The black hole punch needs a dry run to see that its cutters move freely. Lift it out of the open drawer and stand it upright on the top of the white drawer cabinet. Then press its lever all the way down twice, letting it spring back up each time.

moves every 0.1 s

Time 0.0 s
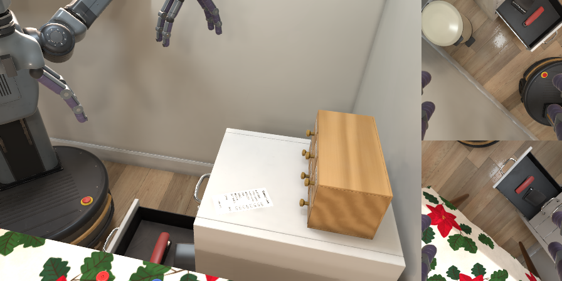C538 R417595384500600500585500552151t522413676i522587676m478587676r478413676e319576387 L486594498500600500415500448151t522588676i522412676m478412676r478588676e425565576

Lt500499500i500501500m500501500r500499500
L498506498499499499500t500491500i500509500m500509500r500491500e495499503
L496517495497498498500t500488500i500512500m500512500r500488500e487497508
L493529491495496497500t500494500i500502500m500502500r500498500e485501512
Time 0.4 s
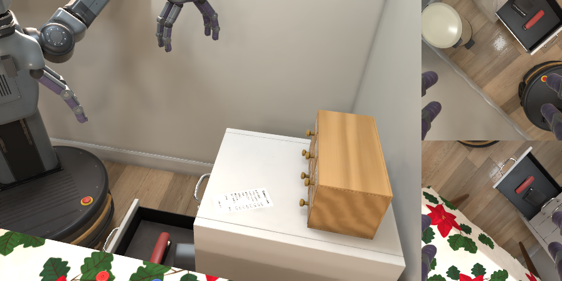C538 R417595384500600500585500552151t522413676i522587676m478587676r478413676e319576387 L485599497502600497416500446136t522577676i522422676m478422676r478577676e422565578

L491539488494494496500t500493502i500512503m500512503r500488503e488510516
L490545485493493496500t500502500i500503500m500503500r500497500e494520517
R500500500 L490548483493493496500t500500499i500502499m500502499r500498499e496521516
R500499502 L500499502500500500500t500499499i500498498m500498498r500502498
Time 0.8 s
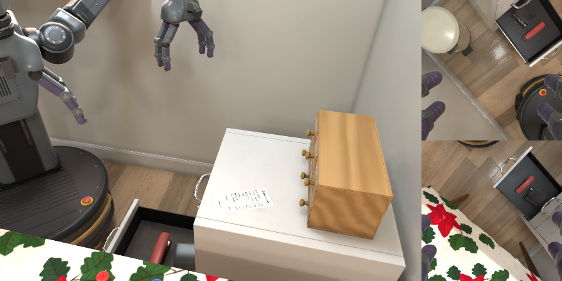C538 R416595383500600500585500552151t522413676i522587676m478587676r478413676e319576387 L483610492506600493419501441132t522577676i522426677m478426677r478574677e419568582

Lt500488502i500516502m500516502r500484502
Lt500475502i500536501m500536501r500464501
Lt500467499i500548497m500548497r500452497
R500499501 L500499501t500476498i500535496m500535496r500465496
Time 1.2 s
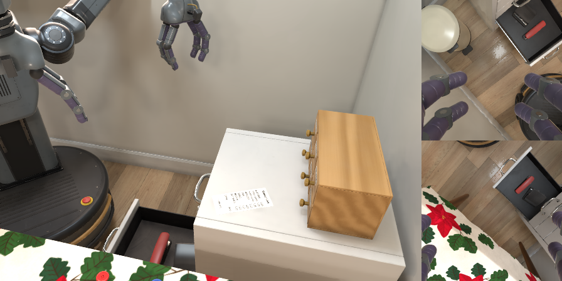C538 R417595384500600500585500552151t522413676i522587676m478587676r478413676e319576387 L483611493506600493420501441060t522546677i522466676m478466676r478534676e419568582

L500500502i500517498m500517498r500483498
Lt500498500i500503500m500503500r500497500e496494499
Li500499501m500499501r500501501e493489497
Le492488497
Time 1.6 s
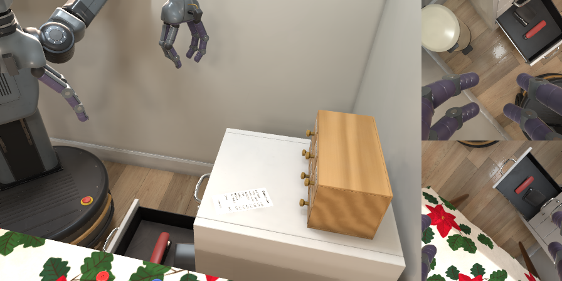C538 R417595384500600500585500553151t522413676i522587676m478587676r478413676e319576387 L483611494506600493420501441047t522540677i522474676m478474676r478526676e418566582

R499500499
L500500500
L500500500
L500499501
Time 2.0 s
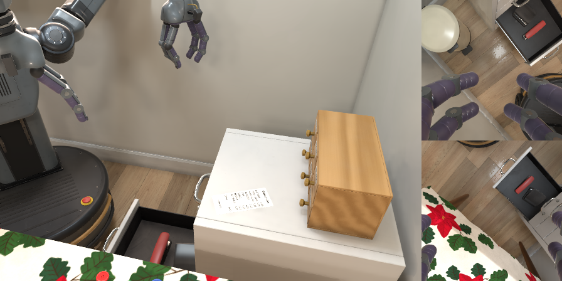C538 R417595384500600500585500552151t522413676i522587676m478587676r478413676e319576387 L483611493506600493419500441048t522541677i522474676m478474676r478526676e417564581

Lt500524501i500467502m500467502r500533502
L500500500t500502499i500483500m500483500r500517500
R500500500 Lt500505499i500482499m500482499r500518499
Lt500506498i500486498m500486498r500514498
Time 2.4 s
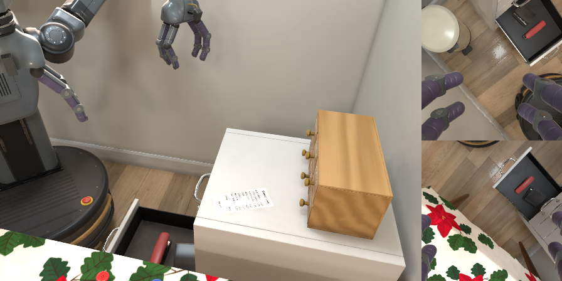C538 R417595384500600500585500552151t522413676i522587676m478587676r478413676e319576387 L483611493506600493419501441078t522550676i522452676m478452676r478548676e417564581

Lt500520499i500478499m500478499r500522499
Lt500521500i500476500m500476500r500524500
Lt500516500
Lt500508500
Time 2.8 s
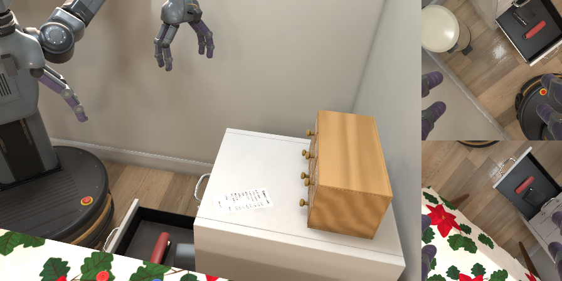C538 R417595384500600500585500552151t522413676i522587676m478587676r478413676e319576387 L483611493506600493419501441128t522574676i522426677m478426677r478574677e417564581

hold
hold
L500503498503499498500
L500505496507498496500t500499500
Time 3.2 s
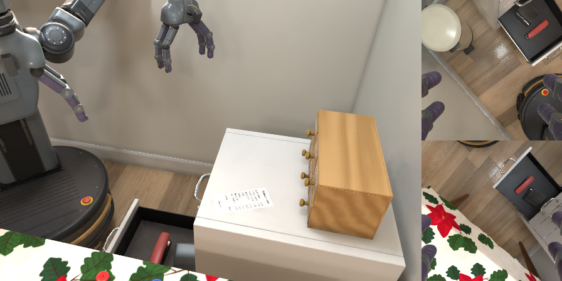C538 R417595384500600500585500552151t522413676i522587676m478587676r478413676e319576387 L483612493508600496420504440130t522575676i522425677m478425677r478575677e417564581

L500507495510498493500
L500509495511497492500e506490488
L500515493510496492500e512498489
L501522491509496492500e513498488
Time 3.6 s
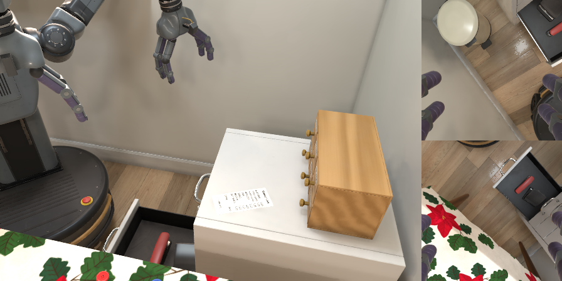C538 R417595384500600500585500552151t522413676i522587676m478587676r478413676e319576387 L484617491519597512425522438130t522574676i522425676m478425676r478575676e420560576

L501526489508497492500
L500526489506497492500
L499522491504495490500
L500519492503494489500e508499492
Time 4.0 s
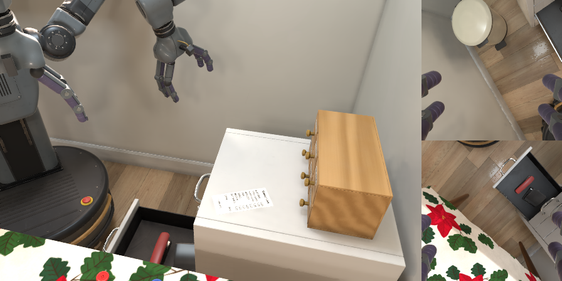C538 R417595384500600500585500552151t522413676i522587676m478587676r478413676e319576387 L485628487531592523433538436130t522574676i522425676m478425676r478575676e423556570

L500526489501496491500e518511494
L500534485498498495500
L499528488496497495500
L498517492494496494500
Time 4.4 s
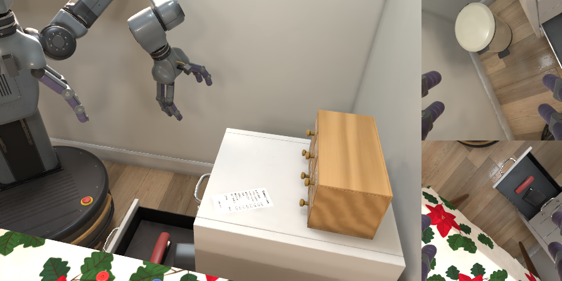C538 R417595384500600500585500552151t522413676i522587676m478587676r478413676e319576387 L485639482538590522441542431130t522574676i522425676m478425676r478575676e430560567

L498513494
L500514494498499498500
L500511496
hold
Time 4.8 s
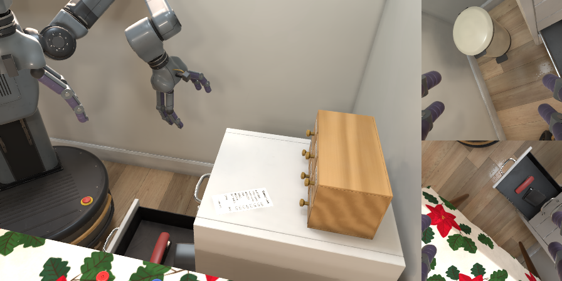C538 R417595384500600500585500552151t522413676i522587676m478587676r478413676e319576387 L485644479540589520443542429130t522574676i522425676m478425676r478575676e431561566

hold
hold
L502502490497500501500
L503504478493500502500
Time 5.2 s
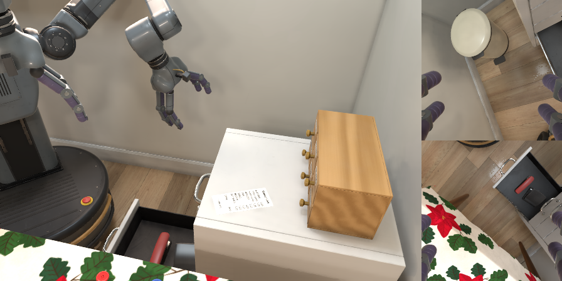C538 R417595384500600500585500552151t522413676i522587676m478587676r478413676e319576387 L485645476539590517443539427130t522574676i522425676m478425676r478575676e432561566

L503509466489499503500
L502514459486498504500
L500520456484498505500
L498525456482498506500
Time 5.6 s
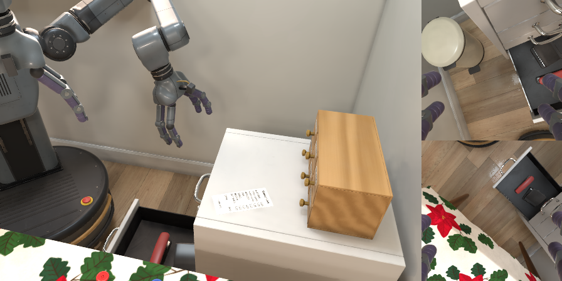C538 R417595384500600500585500552151t522413676i522587676m478587676r478413676e319576387 L485652458533594499444519420130t522574676i522425676m478425676r478575676e442570561

L494530458482497506500
L491535462483497506500
L488540468484497505500
L486544474486496504500
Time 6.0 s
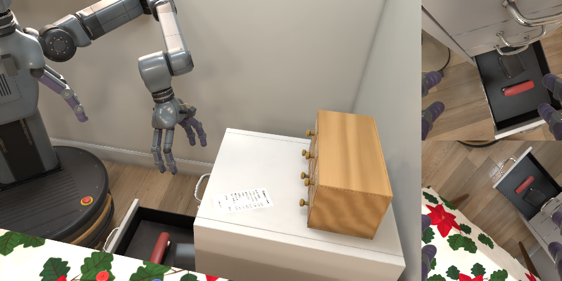C538 R417595384500600500585500552151t522413676i522587676m478587676r478413676e319576387 L481668442525594479448495415130t522574676i522425676m478425676r478575676e449583559

L485546478489495503500
L485547480492495501500
L486540483494496499500
L489532487496497498500
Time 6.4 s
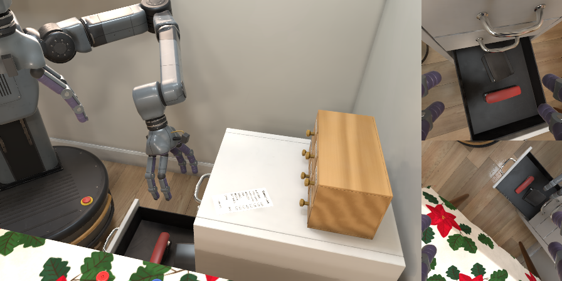C538 R417595384500600500585500552151t522413676i522587676m478587676r478413676e319576387 L476685435525592471453486413130t522574676i522425676m478425676r478575676e455599557

L491527489498497498500
L492528488499496498500e501563494
L493533485500495496500e500557486
L491535481500495494500e499552480
